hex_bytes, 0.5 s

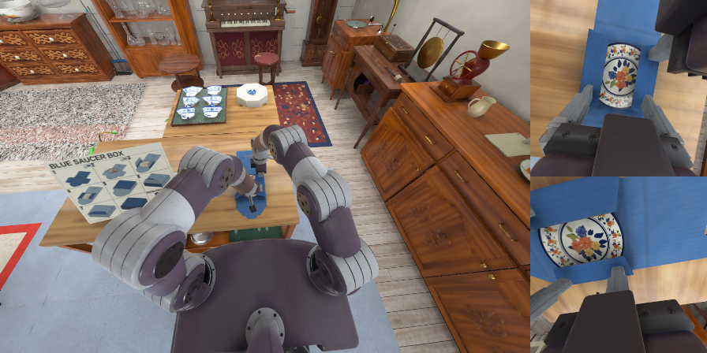R -22 755 514, 0 100 0, -8 0 100, 0. L -74 744 418, -3 90 43, 100 0 8, 90. Base. Camera 799, 0 83 55, 100 0 0

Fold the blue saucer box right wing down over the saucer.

800800800800800800FFF7E582E83780A8008060BB800800800
